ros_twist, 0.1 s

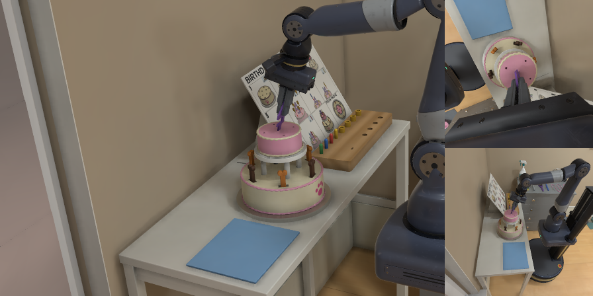R 437 16 1093, 28 0 -96, 96 1 28, 4. Base. Camera -323 1450 1740, 50 -76 -41, -85 -51 -11

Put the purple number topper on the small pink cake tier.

twist: {linear: {x: 0.043, y: -0.001, z: -0.016}, angular: {x: 0.01, y: 0.60, z: 0.00}}
gripper: {position: 0.000}
cmd_vel: {linear: {x: 0.000, y: 0.000}, angular: {z: 0.00}}
